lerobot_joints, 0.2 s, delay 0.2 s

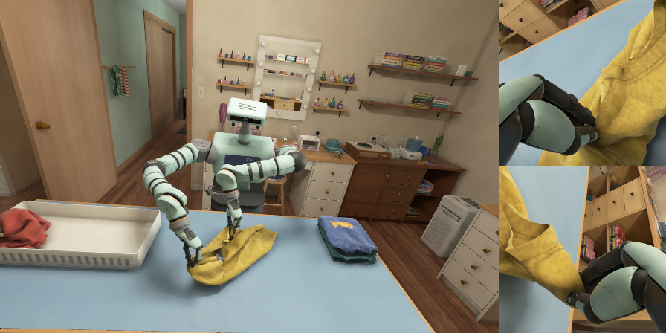R joints 89 53 -61 68 110 -66 -16, 701 -174 924, 23 -13 -97, 48 88 0, 0, tips 15 38 102, 19 47 105, 6 44 104. L joints 121 26 -91 88 122 -111 161, 515 -46 927, -13 -11 -99, -77 -62 17, 0, tips 14 -36 103, 19 -46 106, 5 -42 103. Torso joints 162. Base. Camera 1236 -79 1514, -91 10 -41, 6 99 11
{"right_j1.pos": 89.5, "right_j2.pos": 52.6, "right_j3.pos": -61.1, "right_j4.pos": 68.4, "right_j5.pos": 109.8, "right_j6.pos": -66.5, "right_j7.pos": -15.6, "right_grip.pos": 0, "right_thumb_x.pos": 14.6, "right_thumb_y.pos": 38.2, "right_thumb_z.pos": 101.6, "right_index_x.pos": 18.7, "right_index_y.pos": 46.9, "right_index_z.pos": 104.5, "right_middle_x.pos": 6.2, "right_middle_y.pos": 44.4, "right_middle_z.pos": 103.8, "left_j1.pos": 120.9, "left_j2.pos": 25.5, "left_j3.pos": -90.7, "left_j4.pos": 87.5, "left_j5.pos": 122.5, "left_j6.pos": -110.7, "left_j7.pos": 161.0, "left_grip.pos": 0, "left_thumb_x.pos": 13.8, "left_thumb_y.pos": -36.2, "left_thumb_z.pos": 103.4, "left_index_x.pos": 18.6, "left_index_y.pos": -45.8, "left_index_z.pos": 105.5, "left_middle_x.pos": 5.3, "left_middle_y.pos": -41.8, "left_middle_z.pos": 103.2, "t1.pos": 161.7, "forward.pos": 0.0, "left.pos": 0.0, "turn_left.pos": 0.0}

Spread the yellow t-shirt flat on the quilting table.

{"right_j1.pos": 94.6, "right_j2.pos": 56.1, "right_j3.pos": -62.1, "right_j4.pos": 73.5, "right_j5.pos": 110.7, "right_j6.pos": -70.2, "right_j7.pos": -3.5, "right_grip.pos": 0, "right_thumb_x.pos": 18.3, "right_thumb_y.pos": 67.7, "right_thumb_z.pos": 81.7, "right_index_x.pos": 15.9, "right_index_y.pos": 22.2, "right_index_z.pos": 90.4, "right_middle_x.pos": 4.3, "right_middle_y.pos": 34.5, "right_middle_z.pos": 98.1, "left_j1.pos": 125.3, "left_j2.pos": 31.1, "left_j3.pos": -88.8, "left_j4.pos": 92.3, "left_j5.pos": 124.8, "left_j6.pos": -113.7, "left_j7.pos": 158.3, "left_grip.pos": 0, "left_thumb_x.pos": 19.0, "left_thumb_y.pos": -70.9, "left_thumb_z.pos": 79.7, "left_index_x.pos": 15.0, "left_index_y.pos": -18.4, "left_index_z.pos": 89.2, "left_middle_x.pos": 4.1, "left_middle_y.pos": -32.2, "left_middle_z.pos": 97.7, "t1.pos": 152.5, "forward.pos": -0.1, "left.pos": 0.0, "turn_left.pos": 0.0}
